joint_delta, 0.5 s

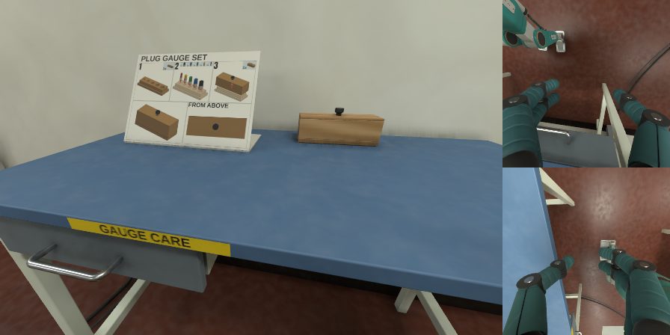R joints 62 124 -57 136 108 -69 -148, 273 -402 985, 1 0 -100, -100 0 -1, 36, tips 0 -27 146, 12 26 146, -12 26 147. L joints 44 125 -79 130 104 -41 -78, 185 469 851, -9 -11 -99, -3 99 -10, 80, tips 0 49 146, 12 -48 147, -12 -48 147. Torso joints 467. Base. Head 11 24. Camera 198 18 1050, 89 18 -41, 20 -98 0

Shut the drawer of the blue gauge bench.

done
